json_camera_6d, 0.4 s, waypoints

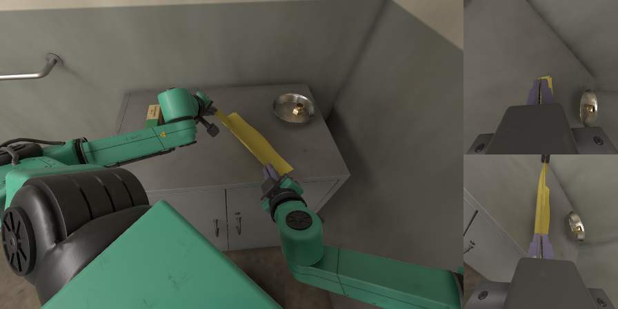R 96 39 552, -7 -40 91, 62 -73 -28, 2. L -62 -140 683, 26 -14 96, 62 -74 -28, 2. Camera 547, 0 -59 -81
{"right": {"position": [0.096, 0.039, 0.552], "rotation": [-0.781, -0.549, -0.298, 0.621, -0.734, -0.275], "gripper": 0.002}, "left": {"position": [-0.062, -0.140, 0.683], "rotation": [-0.744, -0.661, 0.103, 0.616, -0.737, -0.278], "gripper": 0.002}}

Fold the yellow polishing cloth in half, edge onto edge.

{"right": {"position": [0.056, 0.086, 0.567], "rotation": [-0.687, -0.651, -0.323, 0.711, -0.695, -0.109], "gripper": 0.000}, "left": {"position": [-0.102, -0.093, 0.697], "rotation": [-0.694, -0.716, 0.080, 0.707, -0.698, -0.112], "gripper": 0.000}}
